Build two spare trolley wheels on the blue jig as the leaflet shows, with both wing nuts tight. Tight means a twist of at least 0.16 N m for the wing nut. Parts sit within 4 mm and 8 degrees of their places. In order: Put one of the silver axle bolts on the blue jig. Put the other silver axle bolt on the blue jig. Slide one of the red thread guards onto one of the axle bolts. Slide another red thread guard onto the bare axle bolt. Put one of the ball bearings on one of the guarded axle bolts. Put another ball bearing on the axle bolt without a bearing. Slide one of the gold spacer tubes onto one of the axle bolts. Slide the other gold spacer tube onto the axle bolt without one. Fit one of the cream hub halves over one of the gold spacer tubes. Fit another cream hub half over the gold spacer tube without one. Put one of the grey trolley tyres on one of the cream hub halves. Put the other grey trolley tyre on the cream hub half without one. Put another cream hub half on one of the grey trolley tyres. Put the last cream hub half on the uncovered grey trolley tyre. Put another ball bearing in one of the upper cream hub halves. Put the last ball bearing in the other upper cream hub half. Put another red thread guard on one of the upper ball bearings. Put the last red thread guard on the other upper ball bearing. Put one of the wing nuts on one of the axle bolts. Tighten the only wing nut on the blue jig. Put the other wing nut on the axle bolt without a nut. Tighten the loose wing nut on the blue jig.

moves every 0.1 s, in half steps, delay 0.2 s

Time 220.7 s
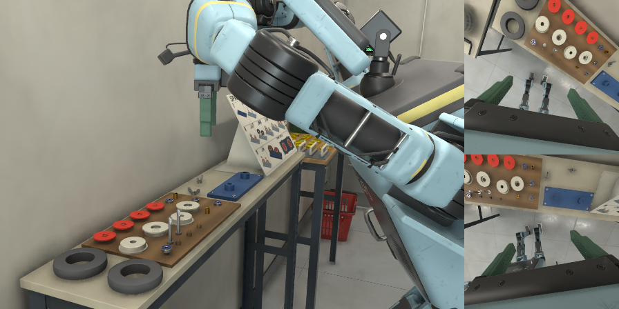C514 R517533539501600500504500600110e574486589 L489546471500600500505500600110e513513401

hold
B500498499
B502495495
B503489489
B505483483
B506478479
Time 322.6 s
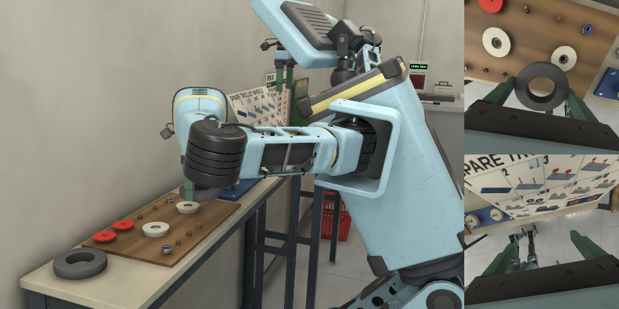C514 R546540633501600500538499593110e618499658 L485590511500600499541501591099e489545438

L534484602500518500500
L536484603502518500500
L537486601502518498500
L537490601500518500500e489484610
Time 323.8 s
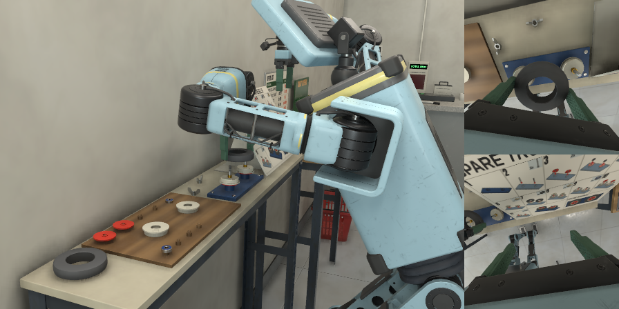C514 R546540633501600500538499593110e618499658 L508585575500600500573500569099e484539502

L516500547502508500500
L505500522
hold
hold
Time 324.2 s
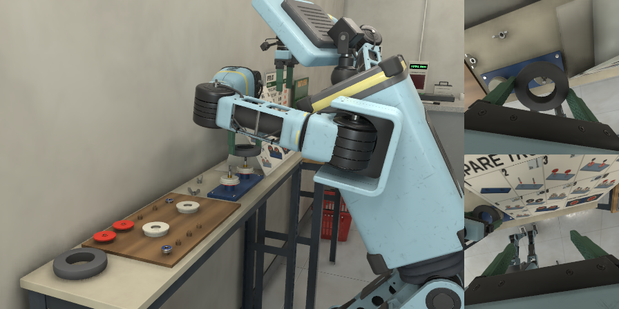C514 R546540634501600500538499593110e618499658 L514585591500600499579500561099e491539518

hold
L500498500
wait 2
L500508498
L502518498500502500500
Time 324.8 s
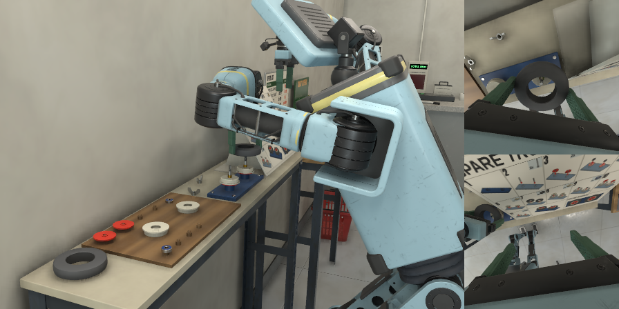C514 R546540634501600500538500593110e618499658 L514585591500600500579500561099e491539518

L500532498
L500542500
L500540500
L500530500
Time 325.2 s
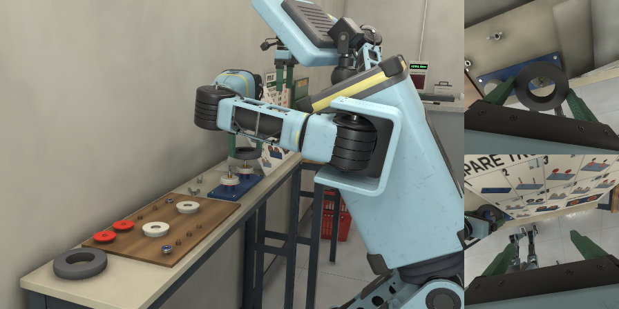C514 R546540634501600500538500593110e618499658 L514590591500600500580500560099e490543518

L500520500
L502516500
hold
L500502500
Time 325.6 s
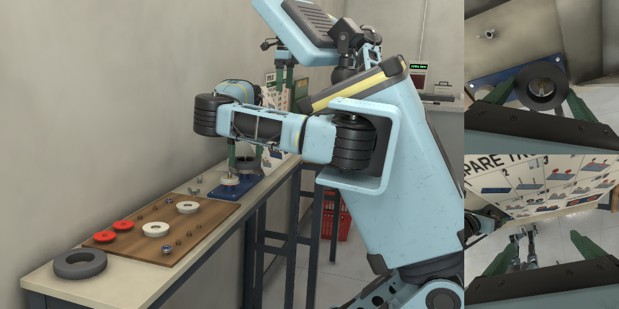C514 R546540634501600500538500593110e618499658 L514596591500600500580500560099e490545518

hold
hold
hold
L500506500
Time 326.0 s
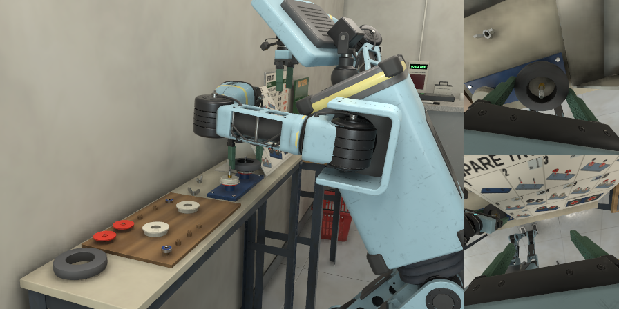C514 R546540634501600500538500593110e618499658 L514597591500600500580500560099e490546518

L500510500500500500514
L500508500
hold
hold
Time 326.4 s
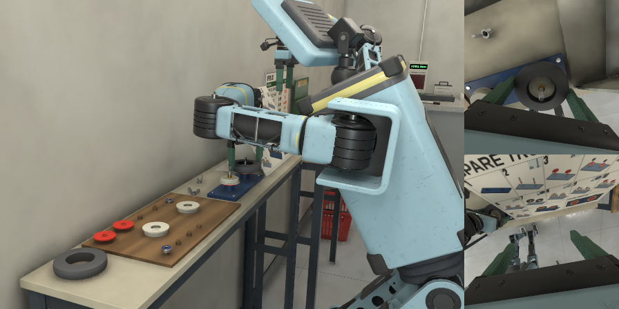C514 R546540634501600500538500593110e618499658 L514599591500600500580500560110e490546518

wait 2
L500486498
L499466496500498500500
L488446481500494500500
L476438460500492500500
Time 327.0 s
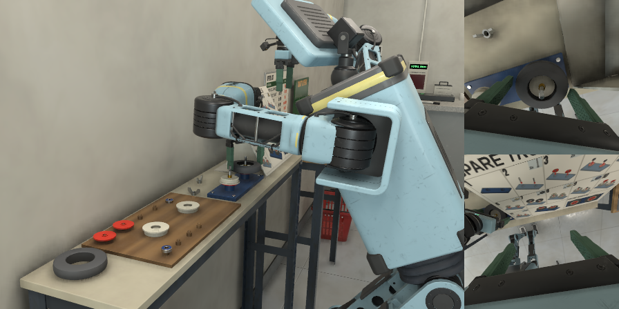C514 R546540634501600500538500593110e618499658 L514595591500600500580500561110e490545518

L462452434500486500500
L453476418500482500500e468484415
L447492410500480500500e470492407
L445494408500478500500e474500400
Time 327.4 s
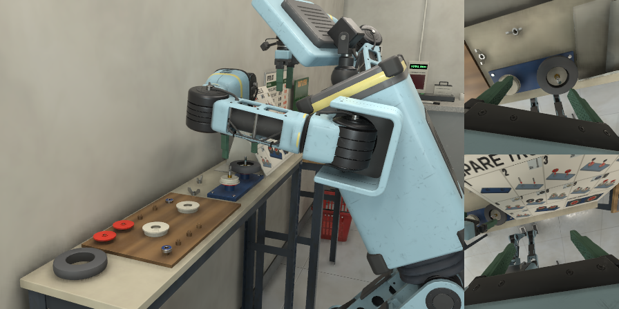C514 R546540634501600500538500593110e618499658 L508586581500600500574500567110e486540509

L447496408500478500500e481502403
L449500408498480500500e487504403
L447502408498480500500e493508404
L447504408498480500500e499508403
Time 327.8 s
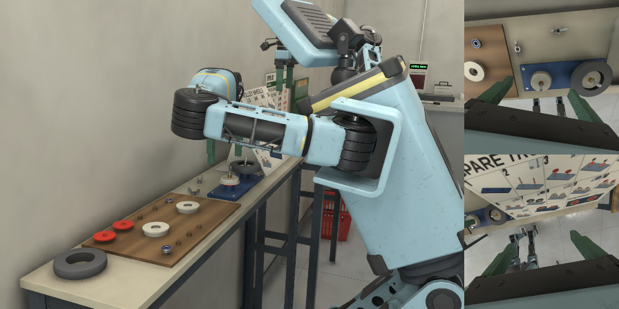C514 R546540633501600500538500593110e618499658 L495585559499600500562500579110e480540483

L447506410500480500500e505510405
L447510410500480500500e511510406
L447512408498480500500
L447510408498480500500
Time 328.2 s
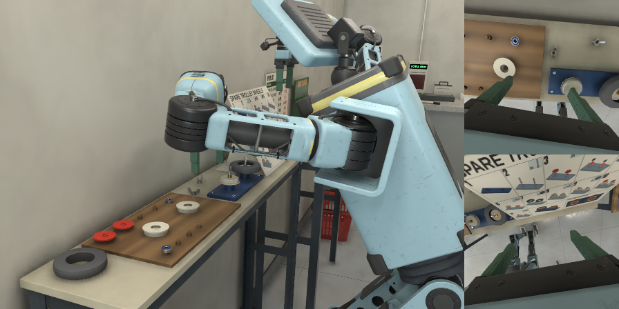C514 R546540634501600500538500593110e618499658 L485586542500600501551500586110e480541467

L449512408500480500500
L449512408500480500500
L447512408500480500500
L449512410500478500500e534506434
